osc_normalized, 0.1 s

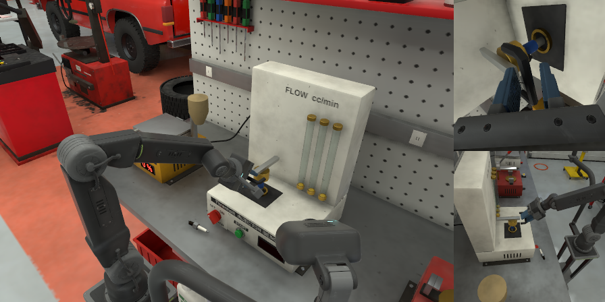R 406 -80 223, 74 -1 -67, -67 0 -74, 29. Camera -199 -551 815, 62 57 -54, 68 -73 0

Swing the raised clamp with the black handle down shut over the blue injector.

[-0.005, 0.000, 0.001, 0.000, 0.000, 0.000, 0.37]
